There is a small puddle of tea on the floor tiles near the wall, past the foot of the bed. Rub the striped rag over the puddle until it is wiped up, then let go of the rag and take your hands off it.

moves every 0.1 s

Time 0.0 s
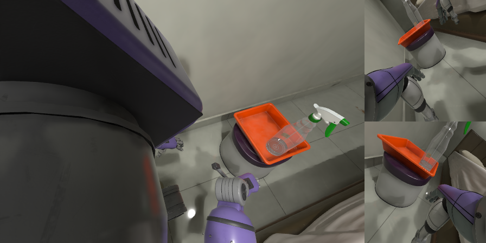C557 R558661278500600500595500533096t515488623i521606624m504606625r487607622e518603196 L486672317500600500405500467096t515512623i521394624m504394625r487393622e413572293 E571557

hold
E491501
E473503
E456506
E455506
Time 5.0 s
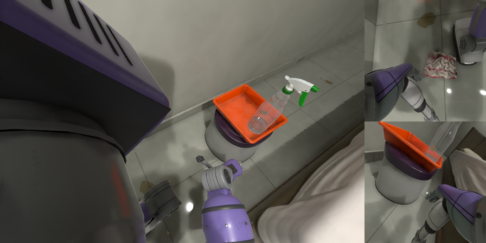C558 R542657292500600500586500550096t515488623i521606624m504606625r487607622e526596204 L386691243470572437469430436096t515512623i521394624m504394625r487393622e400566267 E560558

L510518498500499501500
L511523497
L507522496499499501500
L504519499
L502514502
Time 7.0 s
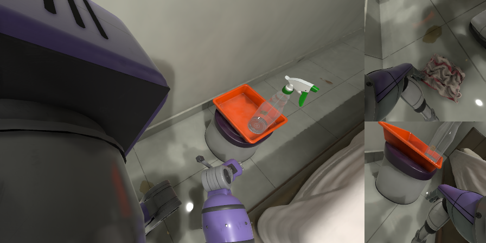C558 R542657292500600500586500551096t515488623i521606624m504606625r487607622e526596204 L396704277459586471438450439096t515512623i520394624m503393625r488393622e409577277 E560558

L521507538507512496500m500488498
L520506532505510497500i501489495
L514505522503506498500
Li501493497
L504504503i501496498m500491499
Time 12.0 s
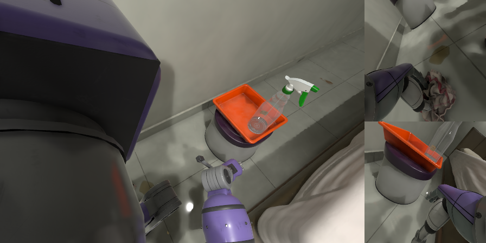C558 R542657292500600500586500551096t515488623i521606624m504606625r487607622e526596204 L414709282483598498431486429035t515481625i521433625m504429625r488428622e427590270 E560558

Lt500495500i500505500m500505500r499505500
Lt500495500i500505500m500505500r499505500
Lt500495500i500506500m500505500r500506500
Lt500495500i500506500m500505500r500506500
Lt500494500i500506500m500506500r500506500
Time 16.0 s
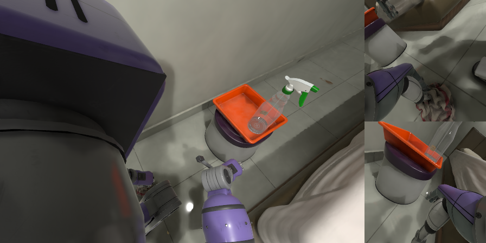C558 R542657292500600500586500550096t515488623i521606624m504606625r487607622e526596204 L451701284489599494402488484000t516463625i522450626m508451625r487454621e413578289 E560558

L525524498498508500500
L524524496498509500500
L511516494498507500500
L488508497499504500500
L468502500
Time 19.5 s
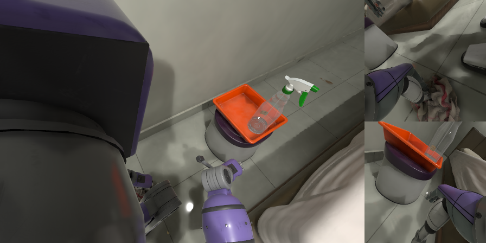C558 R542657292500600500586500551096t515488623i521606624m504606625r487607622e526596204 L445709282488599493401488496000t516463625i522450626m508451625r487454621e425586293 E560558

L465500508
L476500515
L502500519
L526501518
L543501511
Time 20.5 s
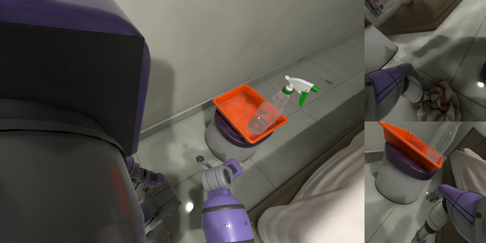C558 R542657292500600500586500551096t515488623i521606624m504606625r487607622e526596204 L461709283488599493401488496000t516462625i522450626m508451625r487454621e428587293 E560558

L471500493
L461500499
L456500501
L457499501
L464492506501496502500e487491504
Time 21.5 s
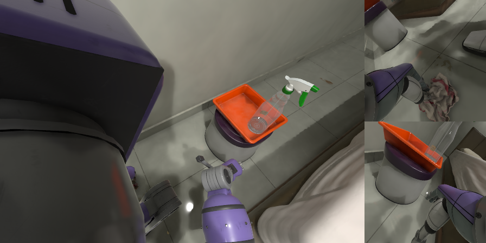C558 R542657292500600500586500551096t515488623i521606624m504606625r487607622e526596204 L422703292479598494406478476000t516463625i522450626m508451625r487454621e414578294 E560558

L466509517503490506500
L472515514502491505500
L485511508501494503500
L496504503501498502500
hold
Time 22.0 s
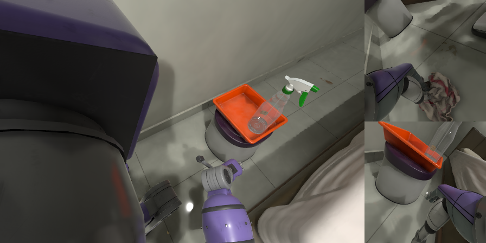C558 R542657292500600500586500551096t515488623i521606624m504606625r487607622e526596204 L413707297473596494410473465000t516463625i522450626m508451625r487454621e421584290 E560558

hold
hold
hold
L507492493499495499500
L515483486497490497500
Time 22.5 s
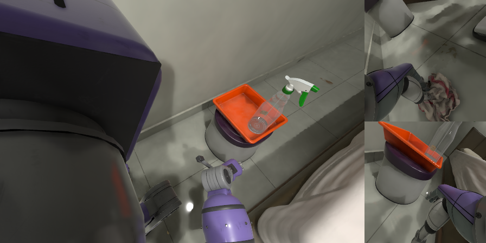C558 R542657292500600500586500551096t515488623i521606624m504606625r487607622e526596204 L415705294474596492412473461000t516462625i522450626m508451625r487454621e418581291 E560558

L523482481496487496500
L529488477496485496500
L531499474496484496500
L529510476496485495500
L523519480496486495500
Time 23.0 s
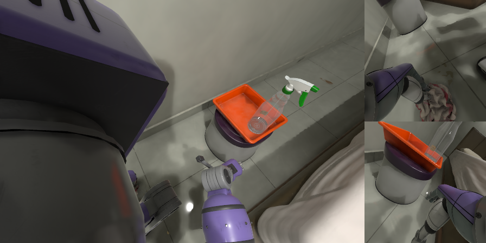C558 R542657292500600500586500551096t515488623i521606624m504606625r487607622e526596204 L430704282486597479423476440000t516462625i522450626m508451625r487454621e411578283 E560558

L516523488497489497500
L524516498498497498500
L537506505499506499500
L545501506500510500500
L549500505500512500500
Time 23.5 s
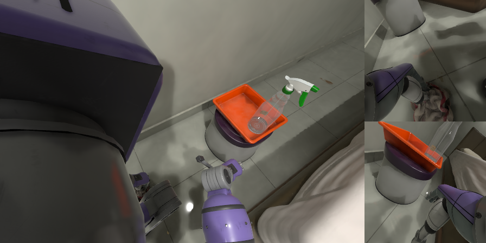C558 R542657292500600500586500551096t515488623i521606624m504606625r487607622e526596204 L447709282487596477421476443000t516462625i522450626m508451625r487454621e420585282 E560558

L548500502500512500500
L543500501500511500500
L514500500500503500500
L484500502500496500500
L463500501500492500500
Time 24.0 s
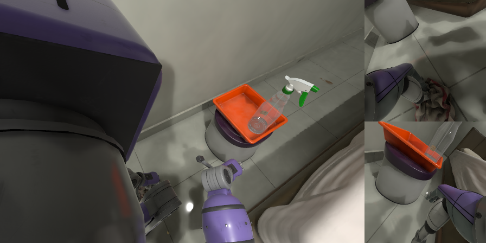C558 R542657292500600500586500551096t515488623i521606624m504606625r487607622e526596204 L454709283485596477418476449000t516462625i522450626m508451625r487454621e422587279 E560558

L456500499500490500500
L454500496500489500500
L457500495500489500500
L483500501500496500500e501500505
L515500508500504500500e503501509
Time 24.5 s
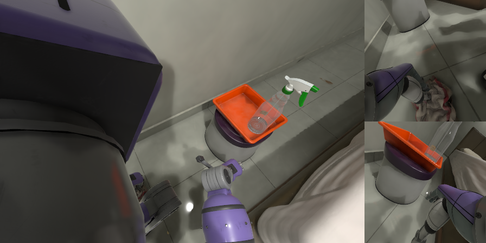C558 R542657292500600500586500551096t515488623i521606624m504606625r487607622e526596204 L438709282489596476425476438000t516462625i522450626m508451625r487454621e419584283 E560558

L537501510500509500500
L544500505500510500500
L547500502500511500500
L541500500500510500500
L515500499500504500500
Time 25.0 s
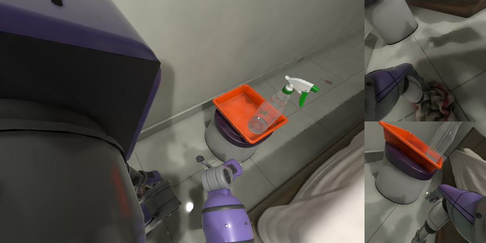C558 R542657292500600500586500551096t515488623i521606624m504606625r487607622e526596204 L459709284485596478415476452000t516462625i522450626m508451625r487454621e423587281 E560558

L484499498500496500500
L464499497500491500500
L458500496500490499500
L457500495500490499500
L460500495500491500500
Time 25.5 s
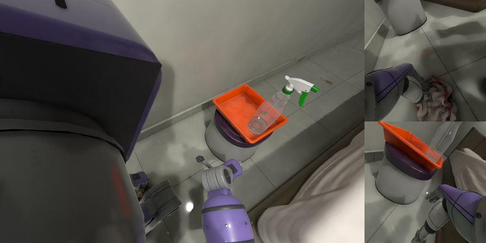C558 R542657292500600500586500551096t515488623i521606624m504606625r487607622e526596204 L440709282489596476424476440000t516462625i522450626m508451625r487454621e420584284 E560558

L486500503500497500500
L514501512500504500500
L534501514500508500500
L541500509500509501500
L542500503500509501500
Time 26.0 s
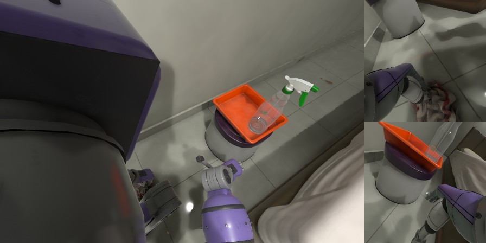C558 R542657292500600500586500551096t515488623i521606624m504606625r487607622e526596204 L451709286486596477419476447000t516462625i522450626m508451625r487454621e421585286 E560558

L537500498500509500500
L512500493500503499500
L484499490500496500500
L467499492500492500500
L462500497500491500500
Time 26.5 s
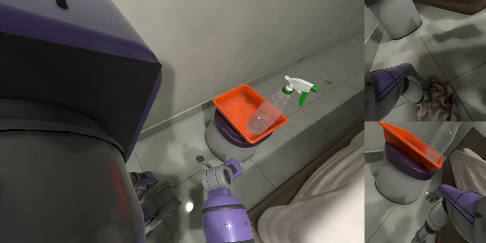C558 R542657292500600500586500551096t515488623i521606624m504606625r487607622e526596204 L449709283487596477420476445000t516462625i522450626m508451625r487454621e421585283 E560558

L464500506500492500500
L466500512500493500500
L469501521500494500500
L472500526500496500500
L468494524503499503500
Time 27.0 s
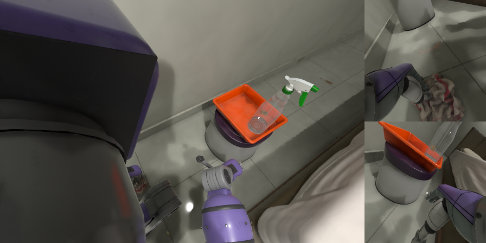C558 R542657292500600500586500551096t515488623i521606624m504606625r487607622e526596204 L431709293489597476426476437000t516462625i522450626m508451625r487454621e421584290 E560558

L463488517507503506500
L462494510508505506500
L463502510508505506500
L479505506
L491502502502501502500
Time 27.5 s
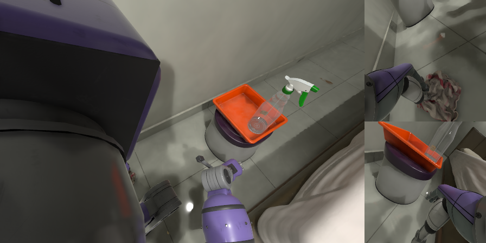C558 R542657292500600500586500551096t515488623i521606624m504606625r487607622e526596204 L415708298480597488424477439000t516462625i522450626m508451625r487454621e420584288 E560558

hold
hold
hold
hold
hold
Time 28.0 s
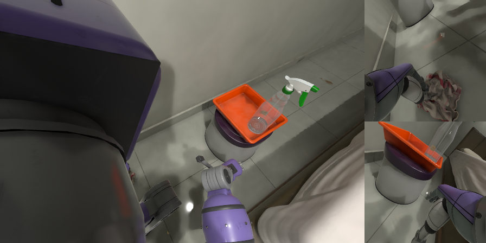C558 R542657292500600500586500551096t515488623i521606624m504606625r487607622e526596204 L415708298479597488424476439000t516462625i522450626m508451625r487454621e419584288 E560558

hold
hold
hold
hold
hold
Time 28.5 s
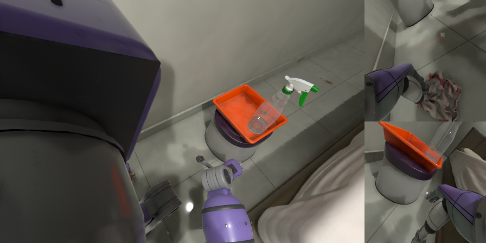C558 R542657292500600500586500551096t515488623i521606624m504606625r487607622e526596204 L415708298479597488424476439000t516462625i522450626m508451625r487454621e419584288 E560558

hold
Lt505460478i496524487r500498501
L500499500t502478490i498508496m497500498r499489503
L500498500t500512500i500476503m498478502r498471503
L499498501t499535500i500465501m498464501r499460500
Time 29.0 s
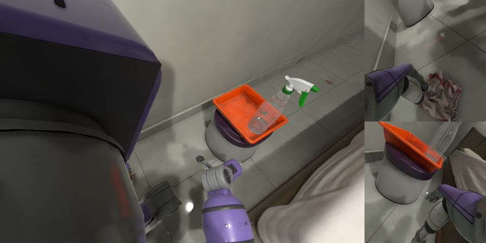C558 R542657292500600500586500551096t515488623i521606624m504606625r487607622e526596204 L415707298479597488425476439008t516463624i522440627m506440626r486435624e419583288 E560558

L500497501t500542500i499461499m498461500r501466498
L500494500t499530499i499476497m498477498
L500489499t500511499m499489499r502492498e484486508
L500484499r501497499e480480509
L499473499t500499500m500499500e470470506
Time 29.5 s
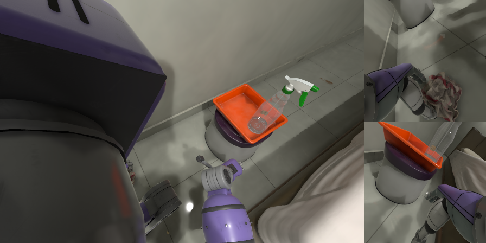C558 R542657292500600500586500551096t515488623i521606624m504606625r487607622e526596204 L415701298479597489425476439076t515499624i521408625m504408626r488408621e412577290 E560558

L500463500
L501456501
L501454500
L500454500
L501459501e480461499
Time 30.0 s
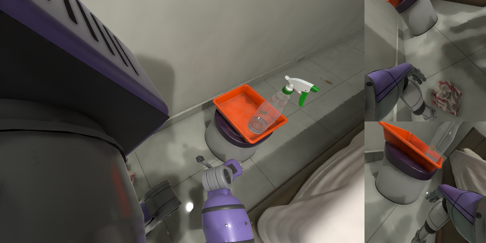C558 R542657292500600500586500551096t515488623i521606624m504606625r487607622e526596204 L415678298479597488424476439075t515498624i521408625m504408625r488407621e394555289 E560558

L501474500
hold
hold
hold
L500500500
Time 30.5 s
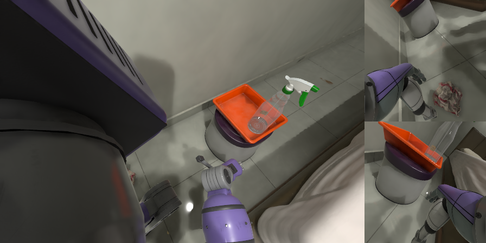C558 R542657292500600500586500551096t515488623i521606624m504606625r487607622e526596204 L415674298479597488424476439075t515498624i521408625m504408625r488407621e392548289 E560558

hold
hold
hold
hold
hold
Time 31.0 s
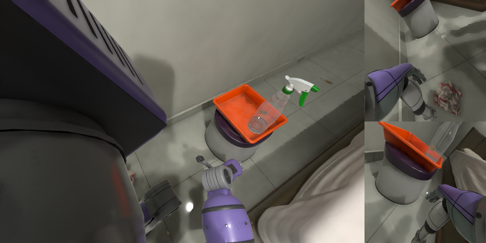C558 R542657292500600500586500551096t515488623i521606624m504606625r487607622e526596204 L415673298479597488424476439075t515498624i521408625m504408625r488407621e392548289 E560558

hold
hold
hold
hold
hold
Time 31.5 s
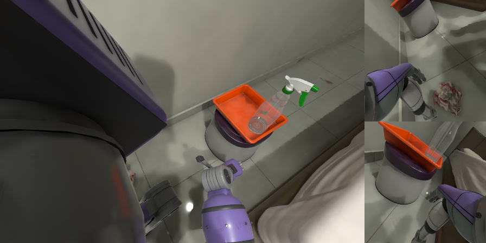C558 R542657292500600500586500551096t515488623i521606624m504606625r487607622e526596204 L415673298479597488424476439075t515498624i521408625m504408625r488407621e392548289 E560558

hold
hold
hold
hold
hold
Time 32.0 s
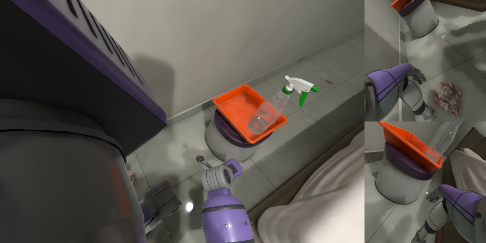C558 R542657292500600500586500551096t515488623i521606624m504606625r487607622e526596204 L415673298479597488424476439075t515498624i521408625m504408625r488407621e392548289 E560558

done
